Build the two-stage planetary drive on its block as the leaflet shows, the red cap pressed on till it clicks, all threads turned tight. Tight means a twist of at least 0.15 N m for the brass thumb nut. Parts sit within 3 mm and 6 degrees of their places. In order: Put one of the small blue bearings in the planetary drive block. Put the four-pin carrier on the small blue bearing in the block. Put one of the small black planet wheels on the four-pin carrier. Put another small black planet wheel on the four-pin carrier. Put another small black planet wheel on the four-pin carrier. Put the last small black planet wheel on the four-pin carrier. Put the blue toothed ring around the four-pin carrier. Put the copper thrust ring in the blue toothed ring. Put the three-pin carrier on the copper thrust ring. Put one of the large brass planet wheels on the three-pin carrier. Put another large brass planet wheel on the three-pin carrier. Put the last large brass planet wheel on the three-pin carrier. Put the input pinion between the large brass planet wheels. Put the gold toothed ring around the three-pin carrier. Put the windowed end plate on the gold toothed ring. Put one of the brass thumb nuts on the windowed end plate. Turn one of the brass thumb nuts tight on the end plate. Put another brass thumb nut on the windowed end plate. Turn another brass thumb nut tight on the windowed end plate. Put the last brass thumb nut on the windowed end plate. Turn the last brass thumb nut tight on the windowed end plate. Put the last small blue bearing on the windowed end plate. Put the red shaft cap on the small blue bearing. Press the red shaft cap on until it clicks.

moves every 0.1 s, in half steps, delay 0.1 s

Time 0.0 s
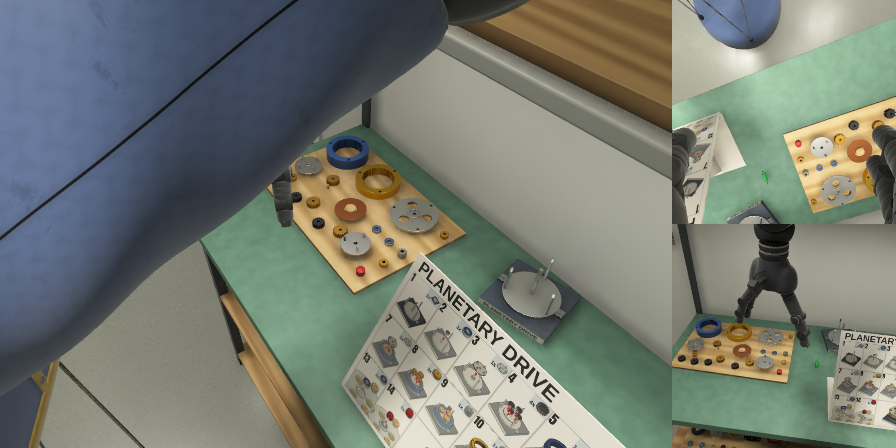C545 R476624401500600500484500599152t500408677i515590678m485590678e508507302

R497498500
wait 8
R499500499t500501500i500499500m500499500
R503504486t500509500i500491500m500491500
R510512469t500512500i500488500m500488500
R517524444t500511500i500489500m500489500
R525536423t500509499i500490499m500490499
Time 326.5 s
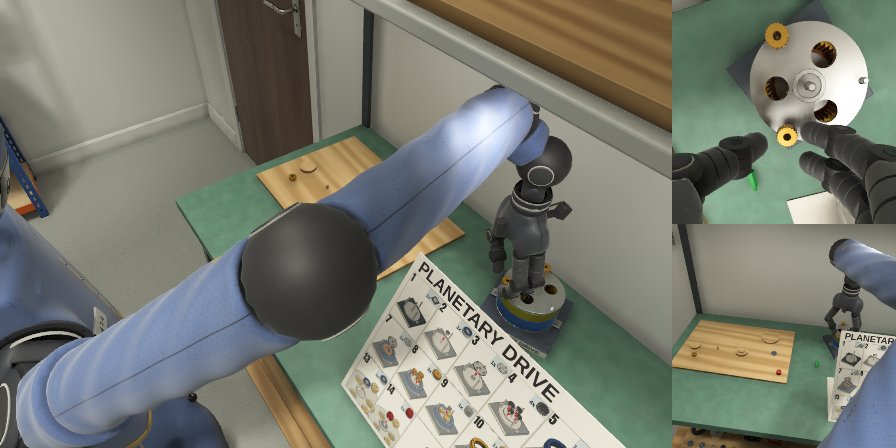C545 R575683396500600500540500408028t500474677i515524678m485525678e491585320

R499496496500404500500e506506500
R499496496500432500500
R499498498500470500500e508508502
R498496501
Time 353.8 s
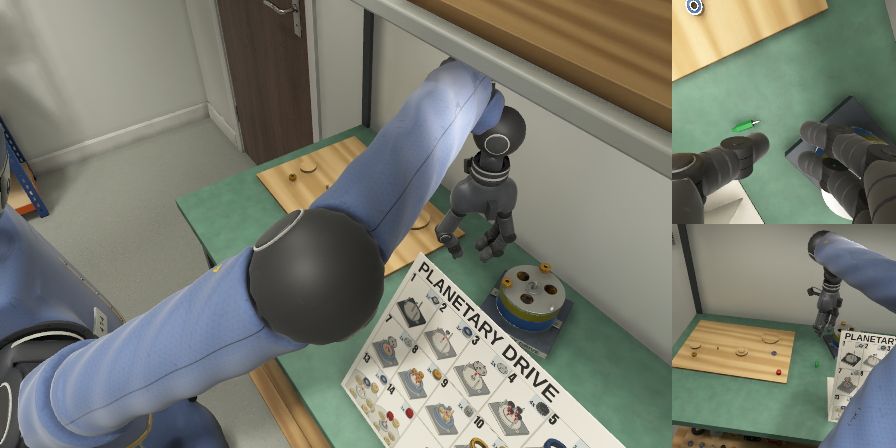C545 R557678412501600499599500516026t500475677i515523678m485524678e493586322

R430508566501458502500e497494524
R430508565501460502500e498494527
R430508565502460501500e498494529
R430508565502458501500e496494532
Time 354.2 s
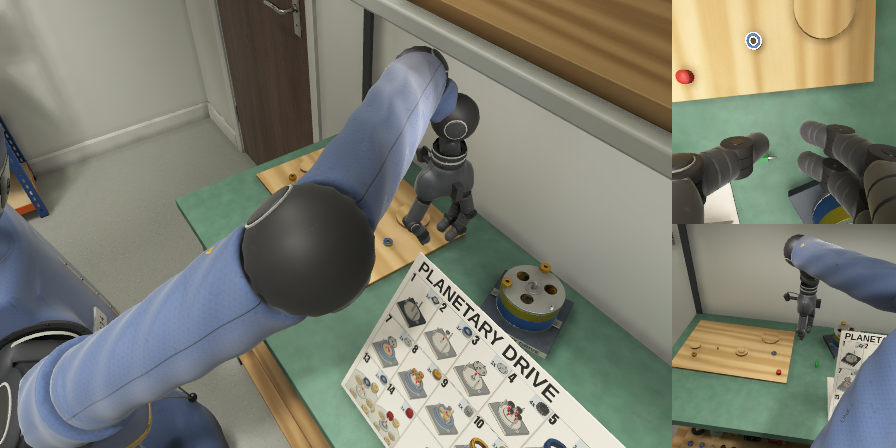C545 R543681425500600500589500545026t500475677i515523678m485524678e491584328

R430508566502458501500e495494536
R430508564500458500500
R430508564500458500500
R430508564501458502500
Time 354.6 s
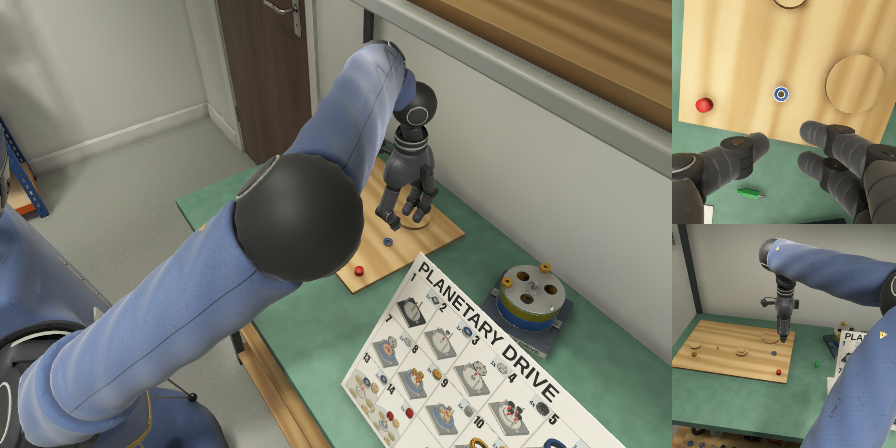C545 R529683439501600499571500570026t500475677i515523678m485524678e489581336

R430508564501458502500e493494544
R430508564502460501500e488492547
R430508566500460500500e487494548
R432508565500458500500e491496551
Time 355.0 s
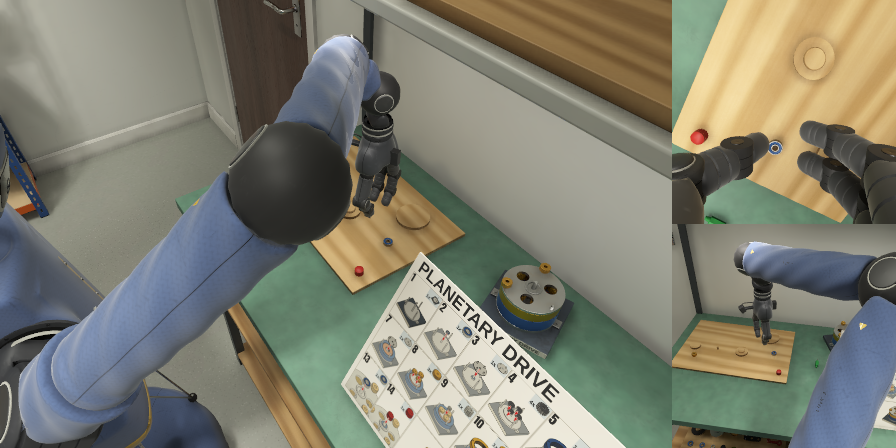C545 R514685453500600500547500588026t500475677i515523678m485524678e486579346

R430508564502458501500e489496551
R430508564502458501500e487496550
R430510565502458501500e485498556
R430508564500458500500e483498557
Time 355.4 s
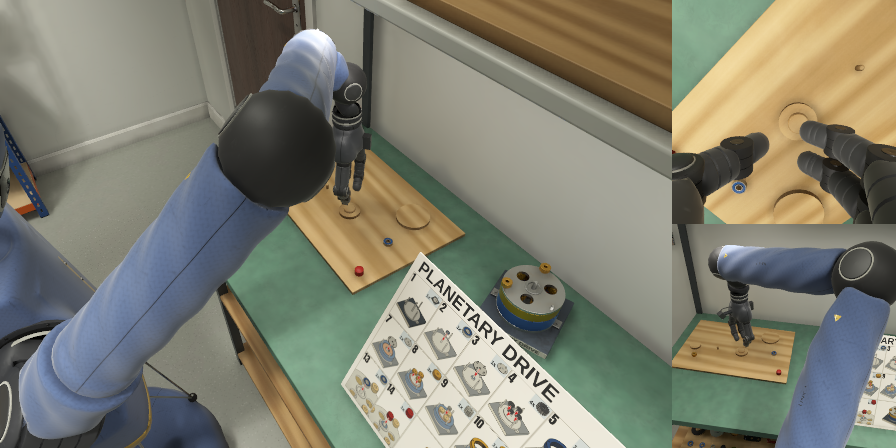C545 R500687466500600500518500598026t500475677i515523678m485524678e482577357

R430510564500458500500e480500559
R430508564501460502500e478500558
R430508564501460502500e478498558
R430508565502458501500
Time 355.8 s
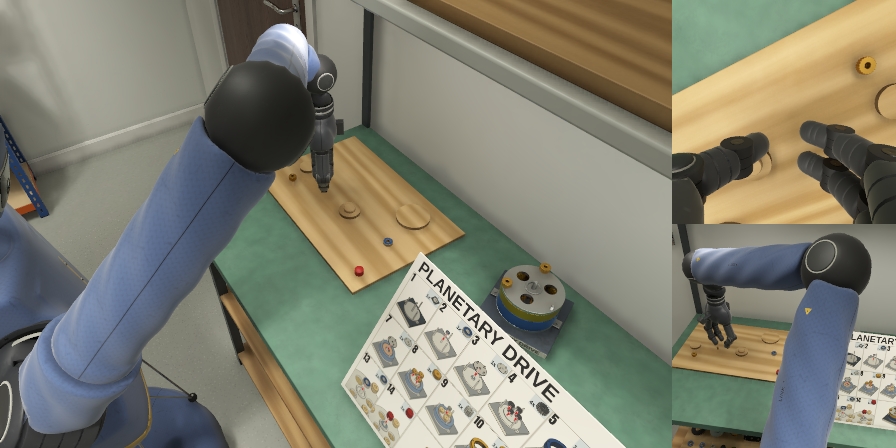C545 R486690480500600500488500599026t500475677i515523678m485524678e476576370

R430508564500458500500
R433508563500458500500
R435508562502462501500e468500557
R448506547502470501500e473500542
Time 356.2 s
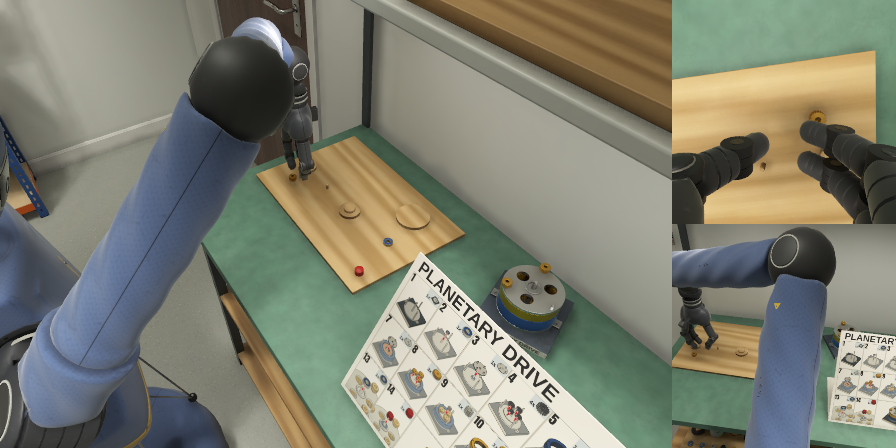C545 R472692493500600499459500591026t500475677i515523678m485524678e469575383

R465502531502480501500
R483500514502490501500
R494500505
hold
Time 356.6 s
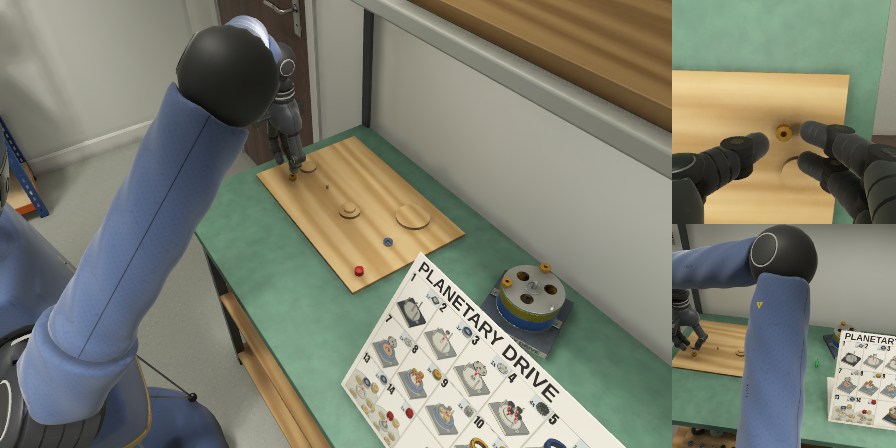C545 R468693497500600500450500587026t500475677i515523678m485524678e466575387

hold
R502512501
R506528500
R506540500
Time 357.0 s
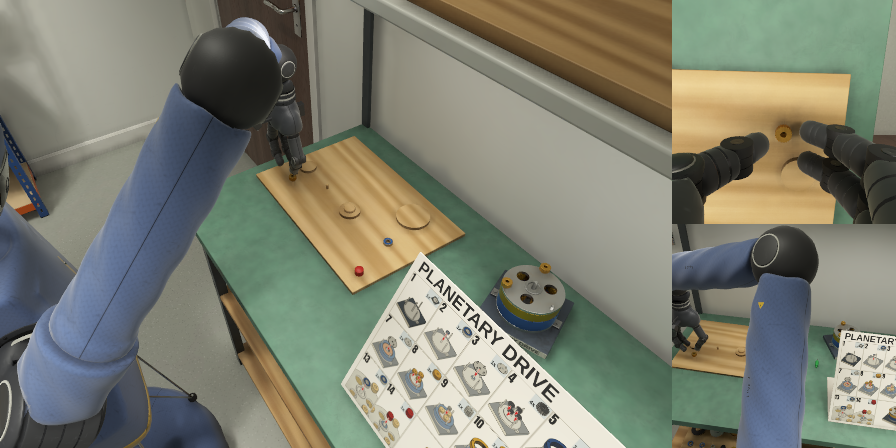C545 R468696497500600500450500587026t500475677i515523678m485524678e468577387

R502542501
R498536499
R498524499
R496510499
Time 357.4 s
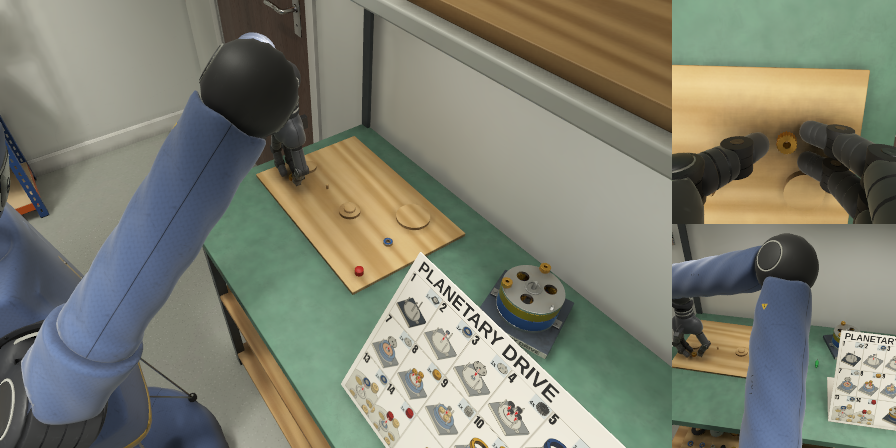C545 R469703497500600500450500587026t500475677i515523678m485524678e472581389

R498502501
R498502501
hold
Rt500504500i500496500m500496500
R498500501i500495500m500495500e494498505
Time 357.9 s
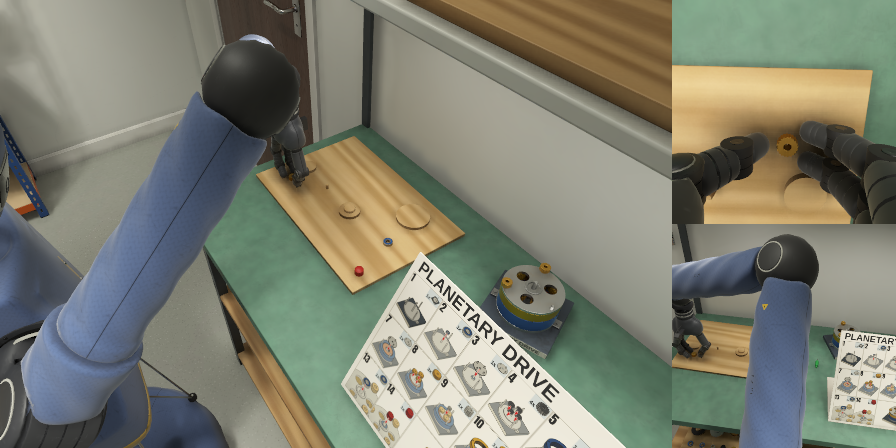C545 R469704497500600500450500587025t500475676i515523678m485523678e472581389

R498496501t500505500m500495500e494498505
Rt500505500i500494500m500495500
Rt500505500i500495500m500495500
Rt500505500i500495500m500495500
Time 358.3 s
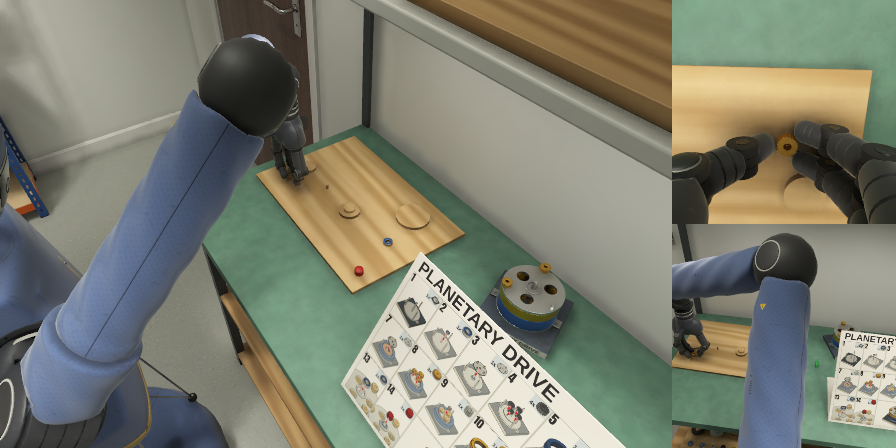C545 R469703497500600500450500587013t500481677i515517678m485517678e471580389

Rt500505500i500494500m500495500
Rt500500499i500499500m500494500
Rt500503499i500497499m500498499
Rt500508496i500494497m500495497
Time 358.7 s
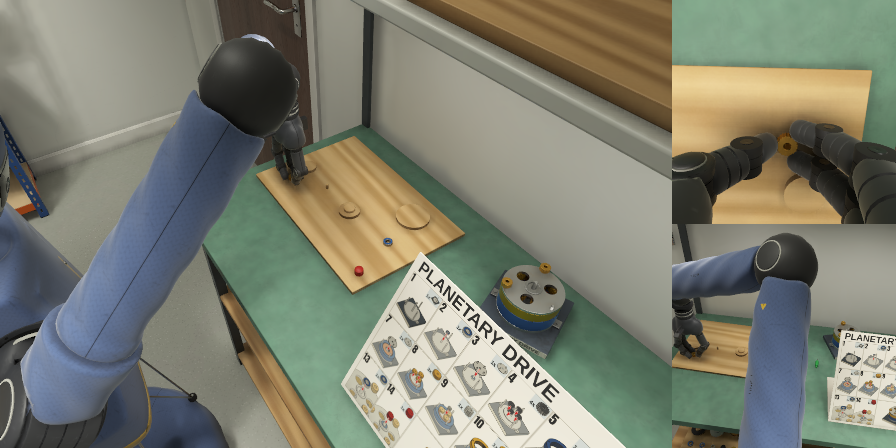C545 R469703497500600500450500587009t500482677i515514679m485513679e471580389

Rt500513495i500491496m500493496
Rt500510496i500493497m500494497
hold
Rt500508497
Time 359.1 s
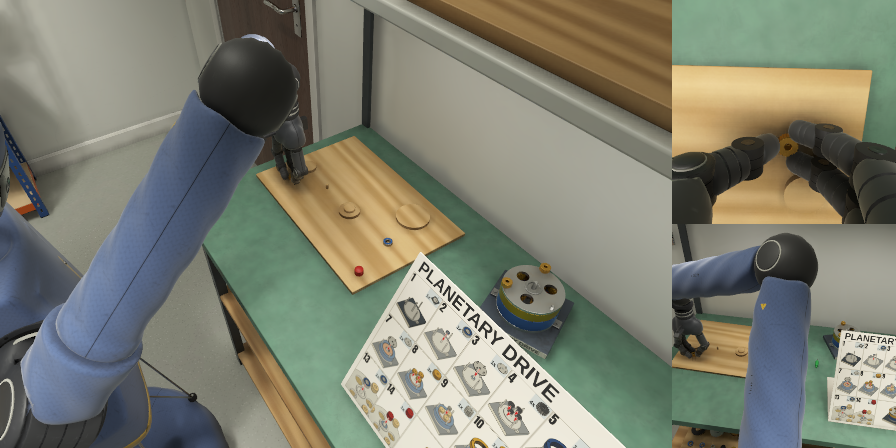C545 R469703497500600500450500587006t500485676i515513678m485513677e471580389

hold
R498496499
R498494499
R498488501
R498480501
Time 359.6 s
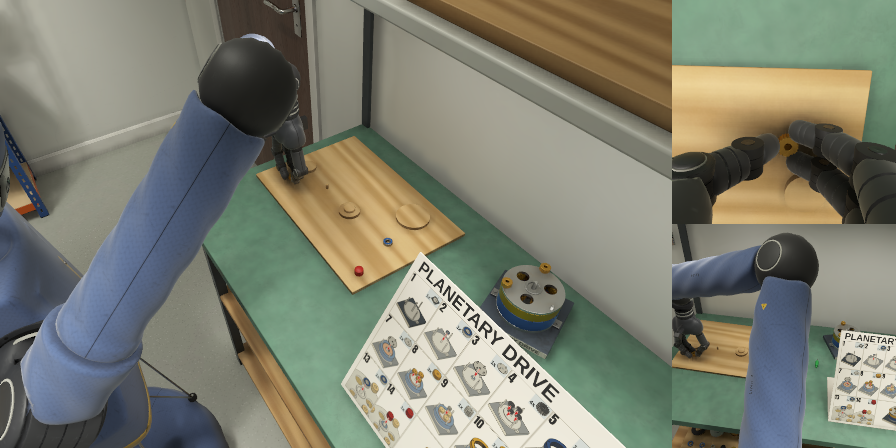C545 R469702497500600500450500587006t500485676i515513678m485513677e471580389

R504472495500494500500
R516468482500486500500
R533470468500476500500
R549478454498464499500e495476461
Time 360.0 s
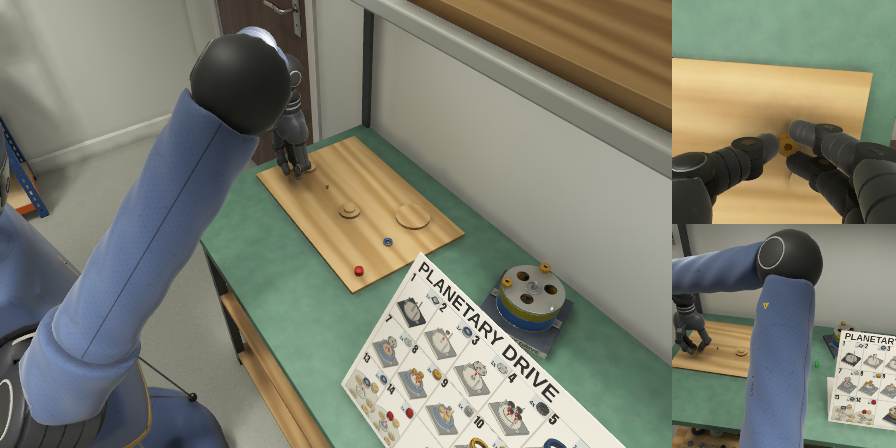C545 R473697494499600500442499582006t500485676i515513678m485513677e470577384

R561484445499458498500t500509497i500492497m500493498e494476456
R561484443501456498500t500510496i500491496m500492497e496478451
R562486441500454500500t500512495i500490496
R562484441498454499500m500491497e515494452
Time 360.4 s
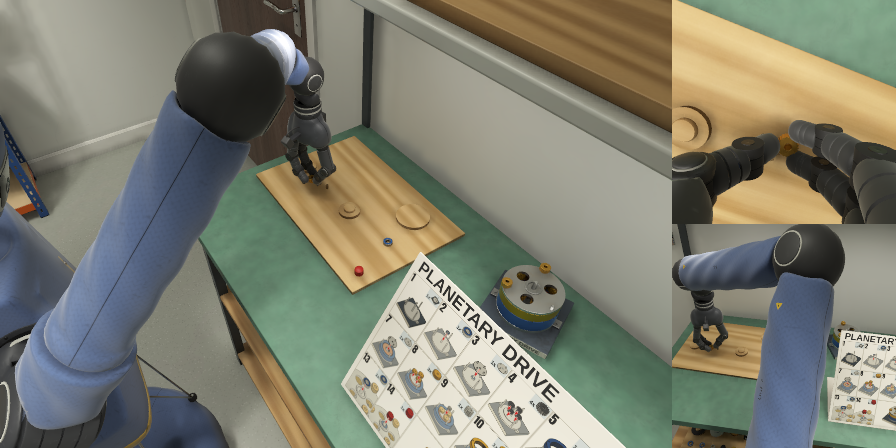C545 R486694482500600501419499559006t500485676i515513678m485513678e469572373

R562486441498456499500e525502453
R561486443498456499500e532508451
R561486443499454498500e538516451
R561486443499454498500e544522451
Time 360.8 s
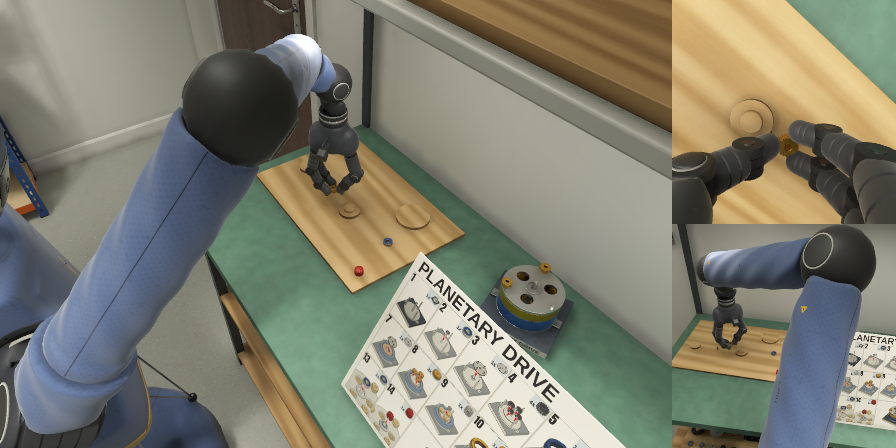C545 R500691469500600500404500530005t500485676i515513678m485513678e475573362

R561486443498454499500e544526451
R561486443498454499500e544528451
R561486443498454499500e533522454
R561486443499456498500e528520456
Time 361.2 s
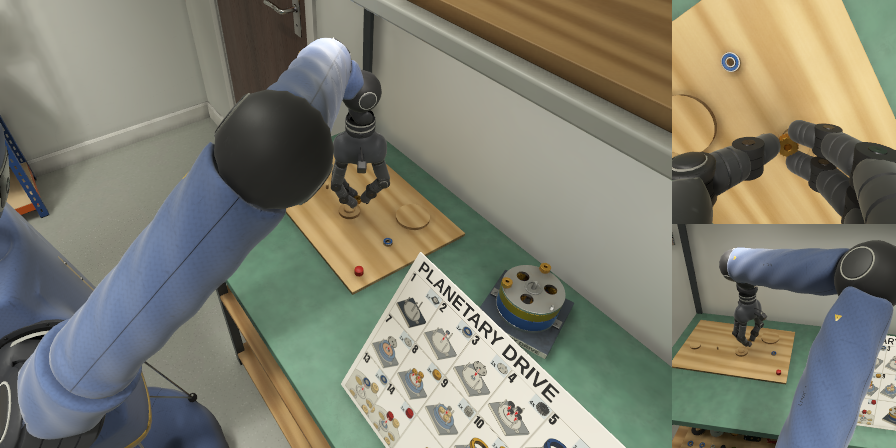C545 R513689457499600500400499496005t500485676i515513678m485513678e484578350

R561486443499456498500e520516460
R562486441498454499500e514510462
R561484443498454499500e517512463
R559484443499454498500e514510467
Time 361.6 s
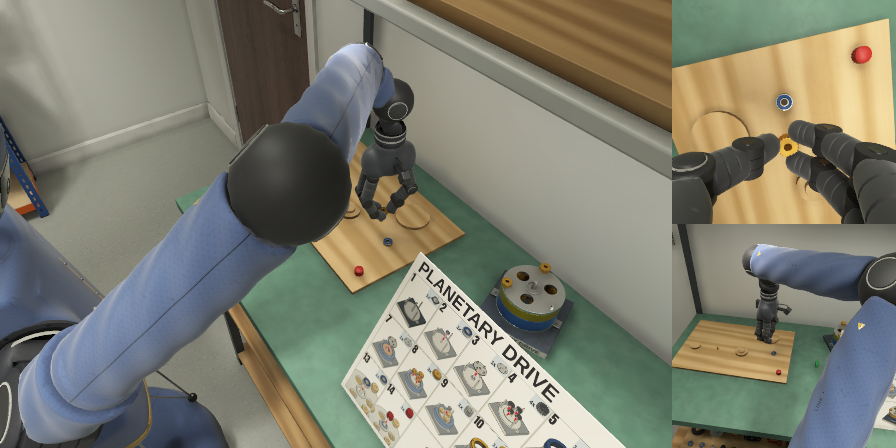C545 R527686445499600500407500464005t500485676i515513678m485513678e487580341

R562486441499454498500e502502471
R562486441498454499500e497498476
R561484443498456499500e510508474
R561484443499456498500e512512474
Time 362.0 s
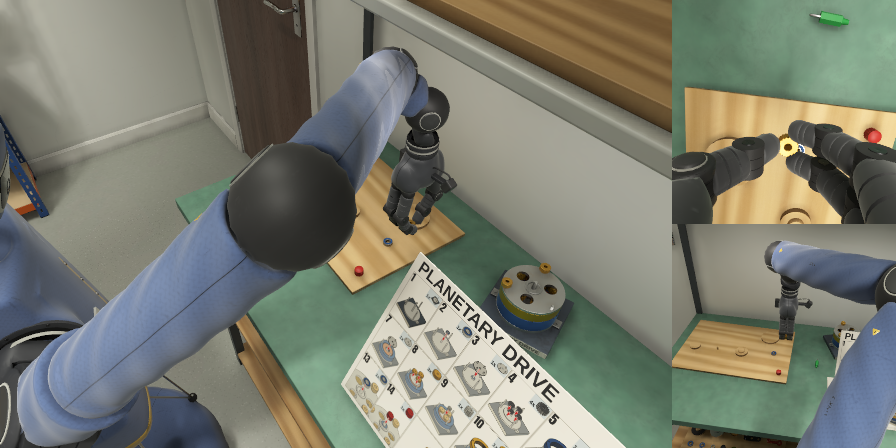C545 R540684432499600500423500436005t500485676i515513678m485513678e488581334

R561486443499454498500e502504480
R561484443498454499500e496498486
R561484443498454499500e510510482
R562486441499454498500e513514483
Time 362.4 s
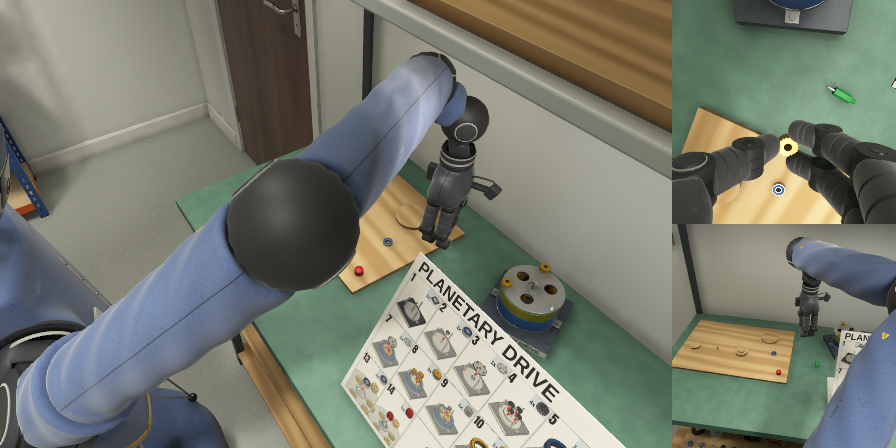C545 R554681420499600500449500414005t500485676i515513678m485513678e489581329

R562488441499454498500e503506489
R559484443498454499500e496496501
R559482443498454499500
R561484443499456498500e509510498
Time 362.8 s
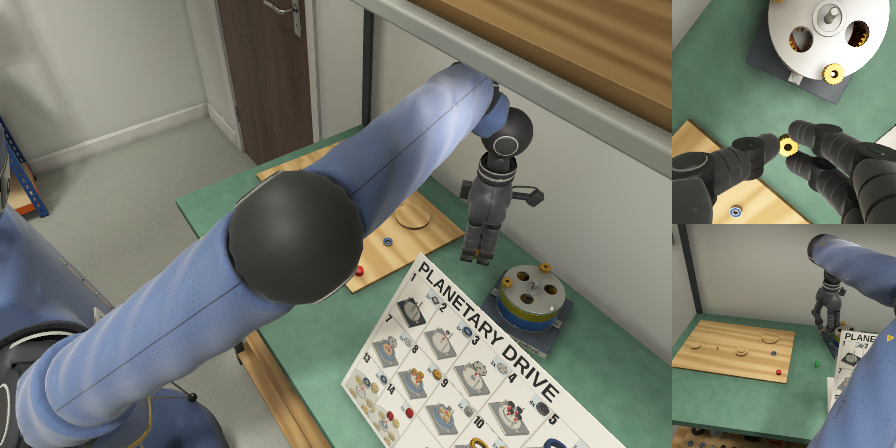C545 R567679408499600500480500402005t500485676i515513678m485513678e488581328

R561486443501456498500e523524492
R562486441500454500500e531532495
R562484441498454499500e532534499
R561486443499454498500e532534504
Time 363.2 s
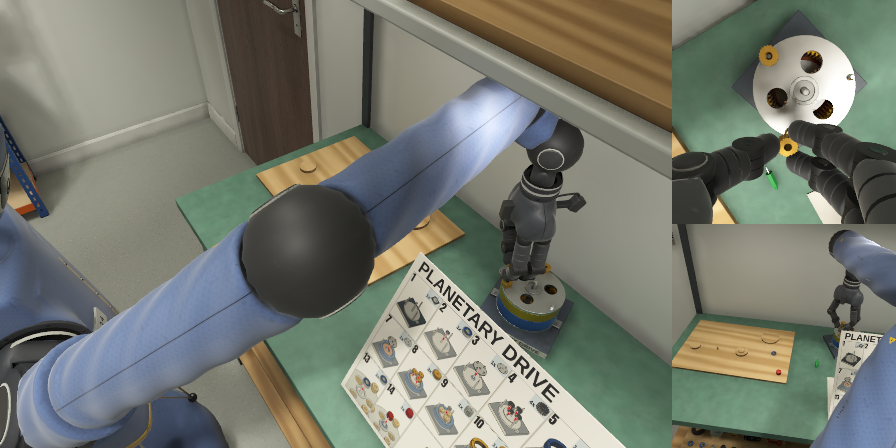C545 R581676396499600501513501401005t500485676i515513678m485513678e493586325

R558486447499456498500e529534507
R553488449498458499500e529534513
R541498460498468499500e528532513
R524514476498482499500e522526504
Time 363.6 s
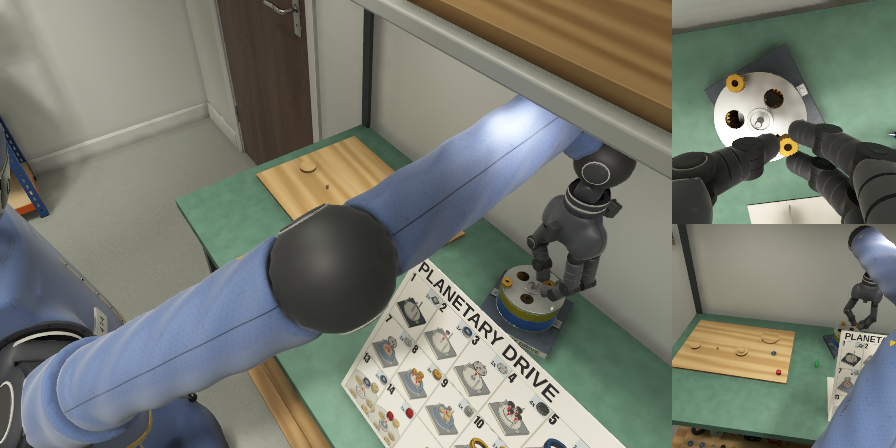C545 R592675385499600501540501409005t500485676i515513678m485513678e498591326

R507518490498492499500
hold
R498498501499498498500
Rm500490496
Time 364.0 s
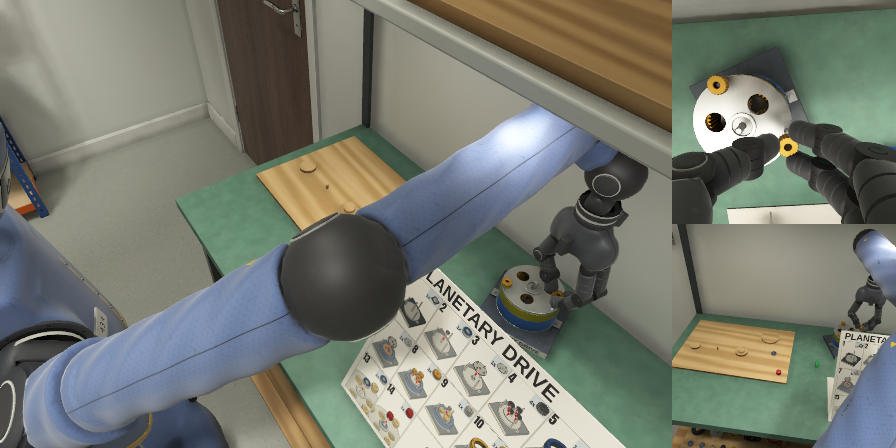C545 R594678384500600500544500410005t500485676i515513678m485513678e499593325

hold
R498500501
R497506503
R497512503
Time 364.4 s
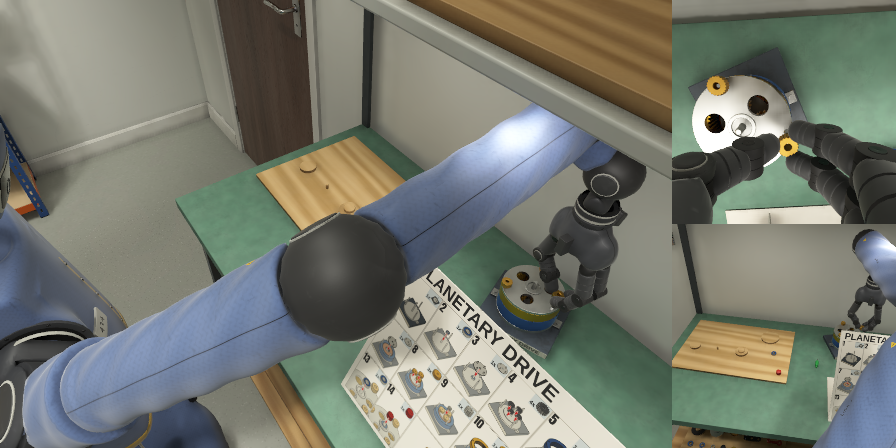C545 R594679384500600500544500410005t500485676i515513678m485513678e499593325

R498514501
R498510499
R496504501
R496498501
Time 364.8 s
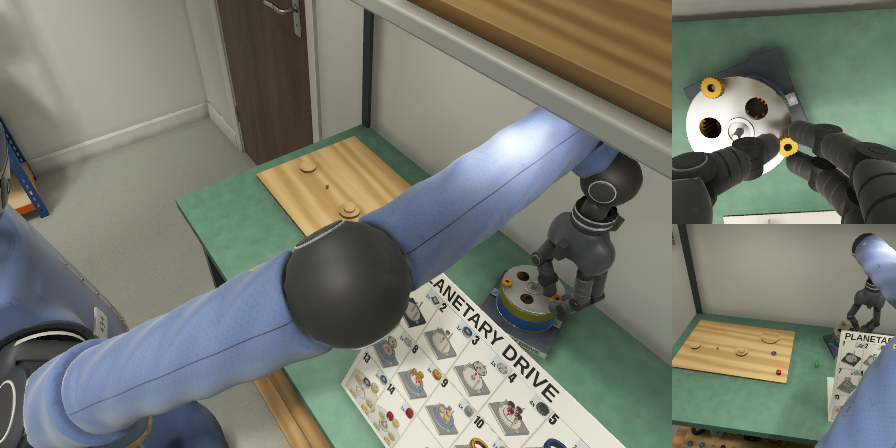C545 R594681384500600500544500410005t500485676i515513678m485513678e500594324

hold
hold
R498500501
R500504500
R500508500
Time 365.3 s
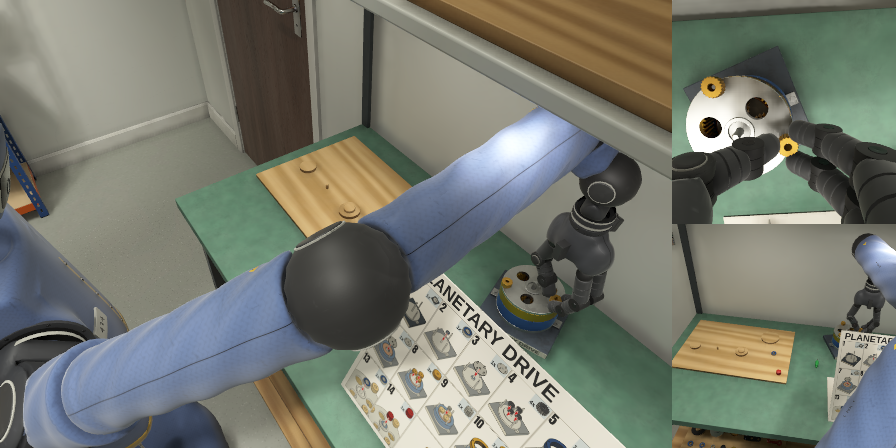C545 R594682384500600500544500410005t500485676i515513678m485513678e500595324

R498508499
hold
hold
hold
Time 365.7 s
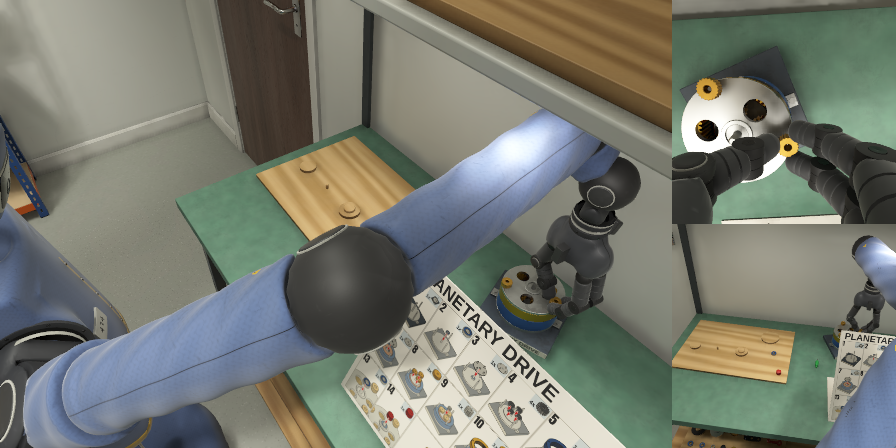C545 R594683384500600500544500410005t500485676i515513678m485512678e500595323

R498502501502542501500
R500504500502582501500
R501504498500600500500e516524501
R500504500500602500500e510512507
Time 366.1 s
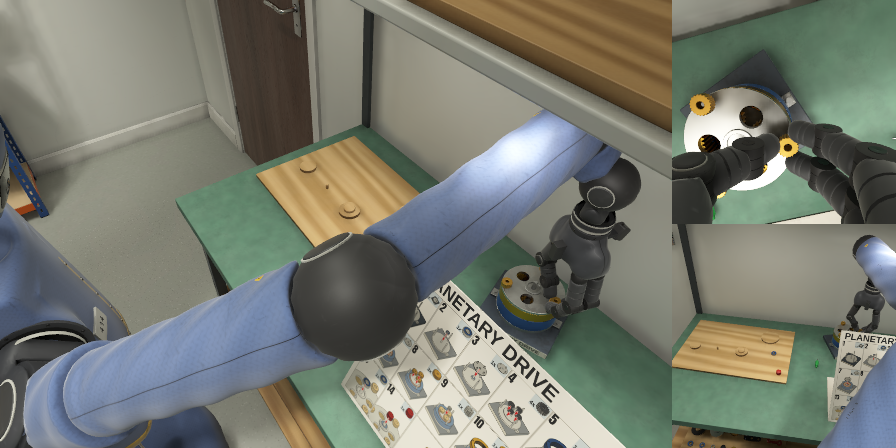C545 R595683384500600500509500400005t500485676i515513677m485512677e502598322

R498502499500602500500e506508506
R499502498500602500500e508510502
R499502498500604500500e508510502
R499502498500604500500e506510502
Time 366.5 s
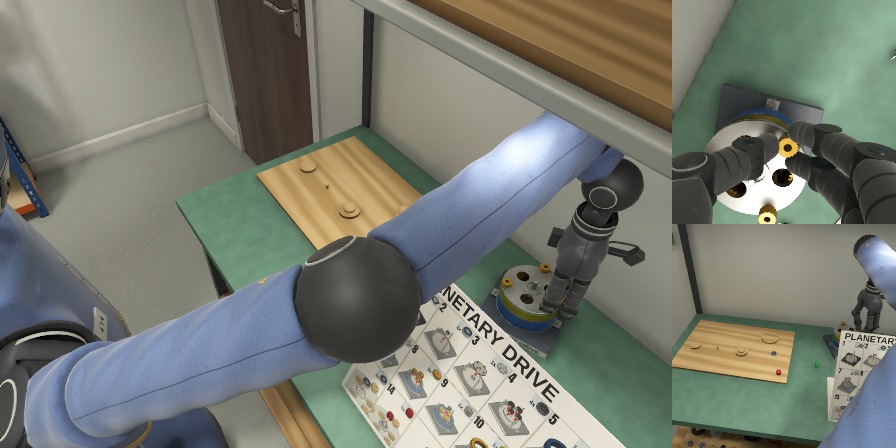C545 R595683383500600500440500420005t500485676i515513677m485512677e503598322

R499500498500602500500e505508504
R499498498501600498500e505506504
R499496498501598498500e504506501
R497496497501598498500e506506502
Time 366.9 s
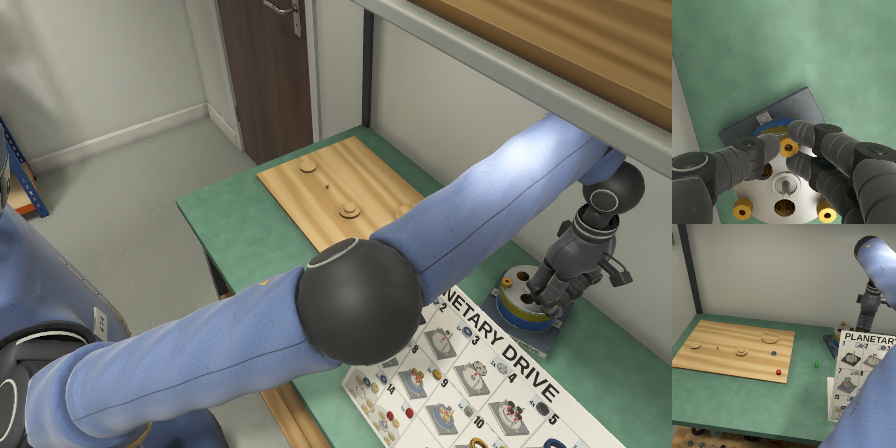C545 R595684383500600500402500480005t500485676i515513677m485513678e502598322

R497496497500598500500e506506502
R496496499500598500500e506506502
R496496499500598500500e504508501
R494496498500598500500e504508501
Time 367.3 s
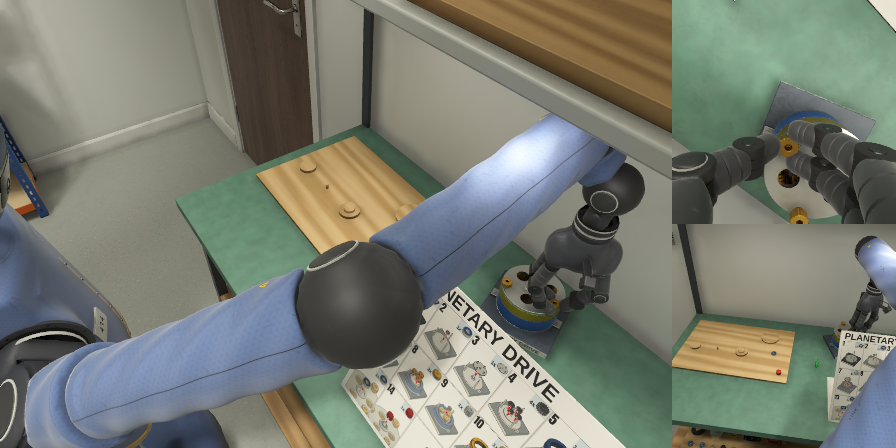C545 R595684382500600500412500548005t500485676i515513677m485513678e503598321

R494496498500598500500e504506501
R494496500501598498500e502502501
R494496500501596498500e504504501
R494496500500596500500e505508504
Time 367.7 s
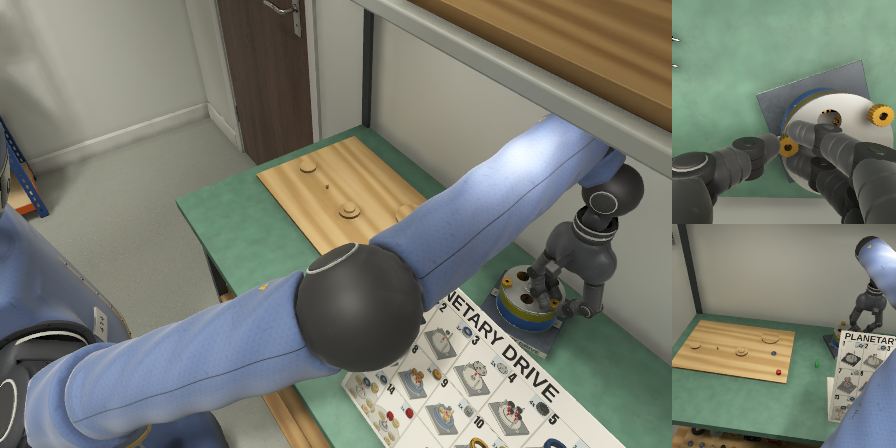C545 R594684382500600500465500594005t500485676i515512677m485513678e502598320

R495498503500596500500e505508504
R495496503500598500500e505508504
R495496503500598500500e503506505
R495498503500596500500e503506505
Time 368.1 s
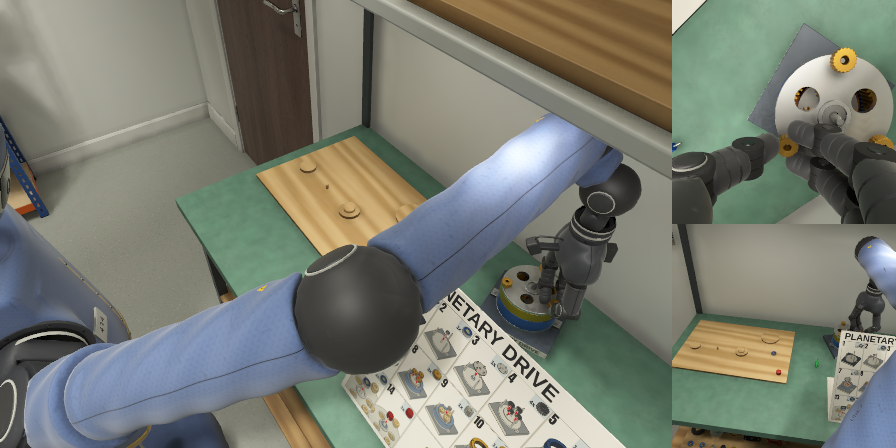C545 R594684382500600500534500594005t500485676i515512677m485512678e502598320

R494496505501596498500e505506504
R496496505501596498500e505508504
R496496505500596500500e506508508
R496496505502596501500e506506508
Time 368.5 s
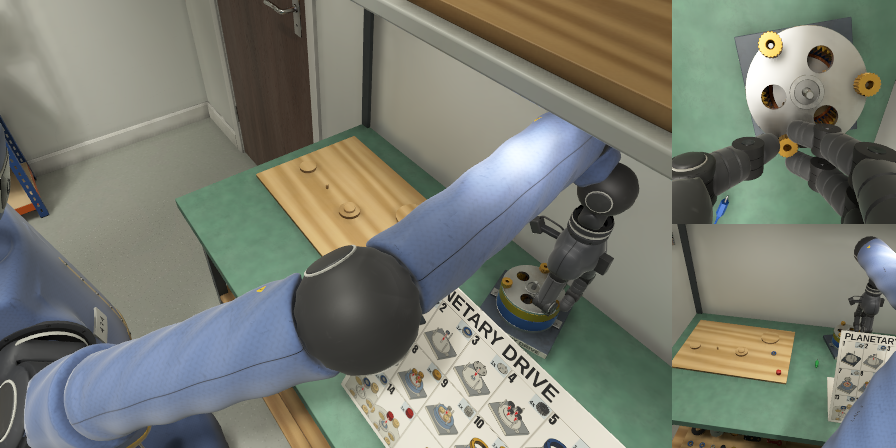C545 R593684382500600500586500550005t500485676i515512677m485512678e502598320

R496496505500596500500e506508506
R498496506501598498500i500493497e506506508
R498496506501600498500e505504510
R498496506500586500500e505508510
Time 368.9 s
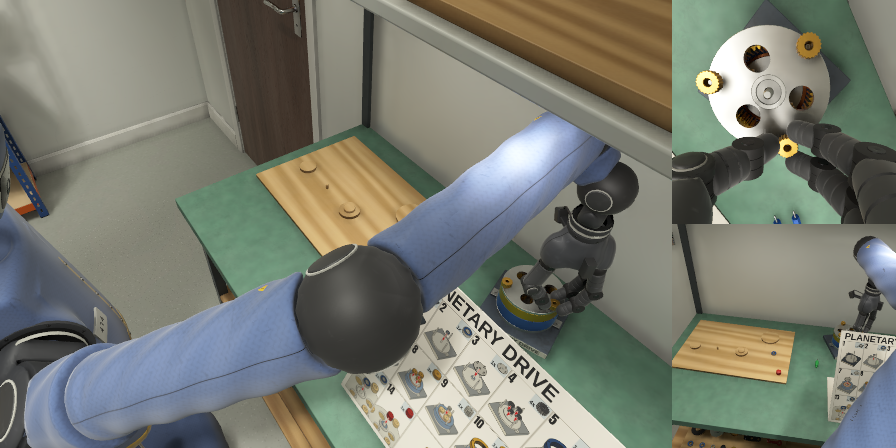C545 R593684383500600500598500482005t500485676i515512677m485512678e502598320

R499496504500548500500
hold
hold
Rt500510496i500494498m500492496
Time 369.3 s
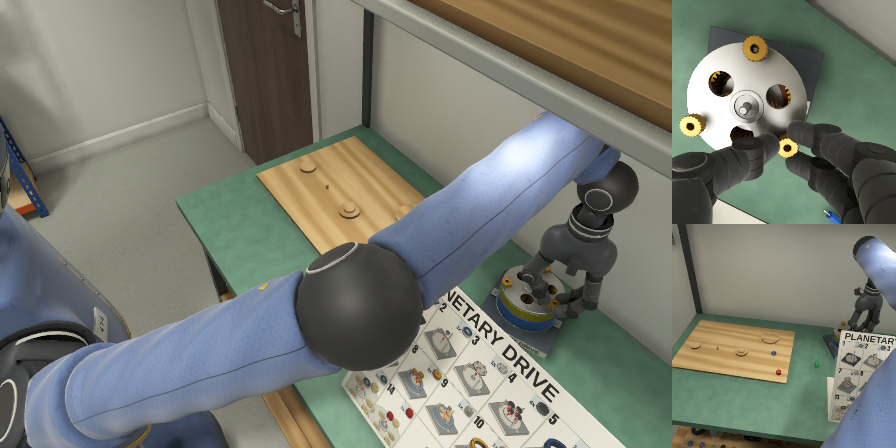C545 R594684383500600500588500453006t500484676i515513677m485513678e502598321

Rt500504498i500497499m500496498
Rt500499500i500501500m500501500
Rt500498500i500502500m500502500
Rt500497500i500503500m500503500
Rt500496500i500504500m500504500
Rt500492500i500511500m500510500
Ri500509500m500511500
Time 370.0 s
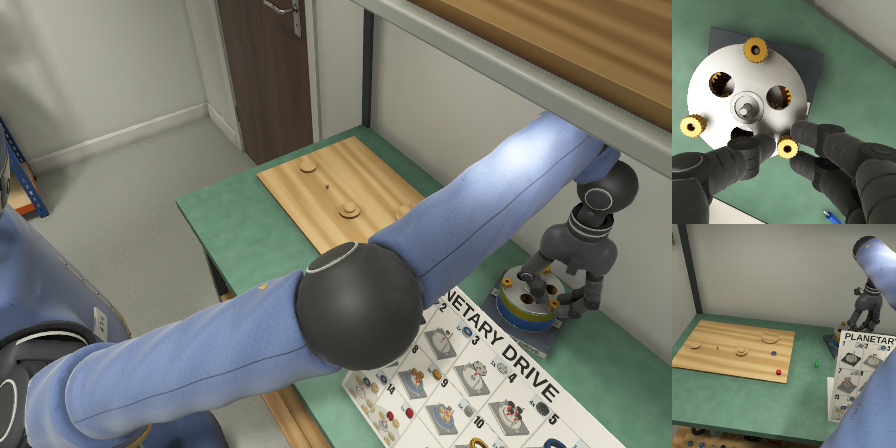C545 R594684384500600500588500453016t500479676i515517677m485518678e502598321

hold
Rm500503500
R498498499500498500500m500499500
R496498499500466500500
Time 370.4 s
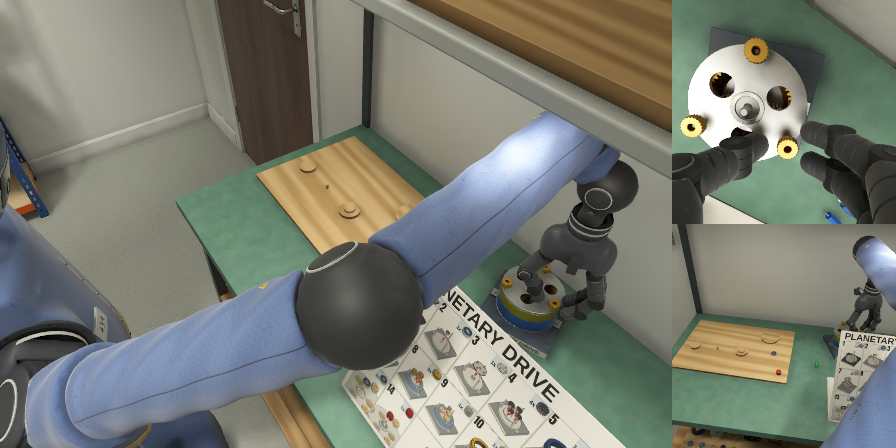C545 R594684384500600500589500454028t500474676i515524677m485526678e502598321

R496496499500424500500e491486510
R494494498500402500500
R494494498500400500500
R497496497500404500500
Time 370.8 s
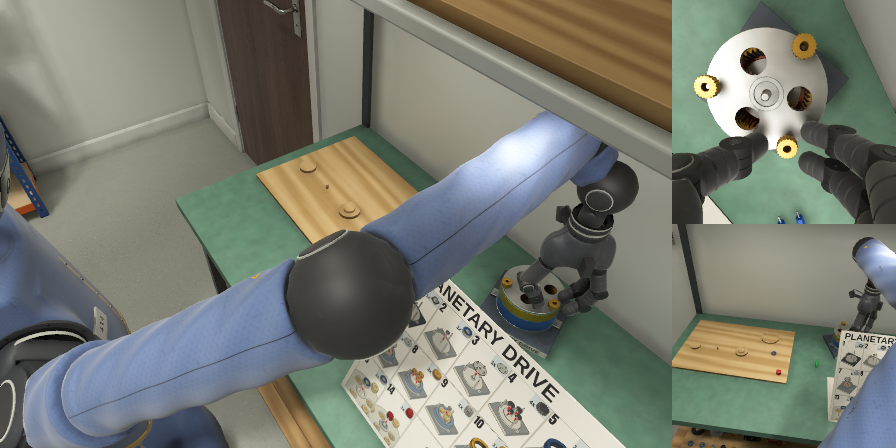C545 R593684383500600500599500514027t500474676i515524677m485525678e500594322

R502496494500406500500
R502494494500406500500
R504492495500406500500
R503490497500408500500
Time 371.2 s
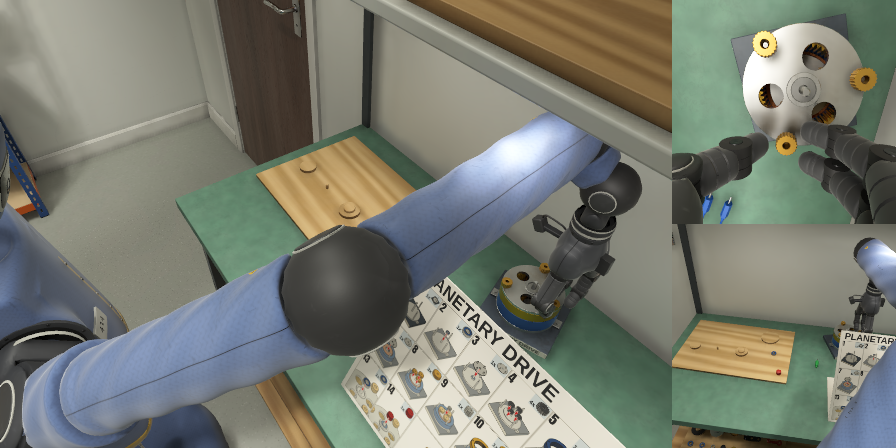C545 R594684382500600500568500574027t500474676i515524677m485525678e499594322

R504492499498408499500
R506492502498406499500
R505492506500406500500
R503494505500406500500
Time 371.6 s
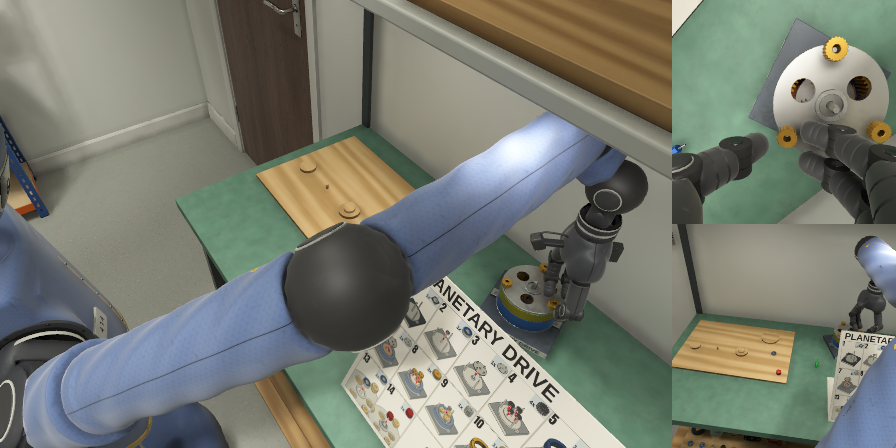C545 R596683382500600500507500600027t500474676i515524677m485525678e500594324

R500496506498404499500
R498496508498402499500
R496496507500402500500
R496496505500400500500
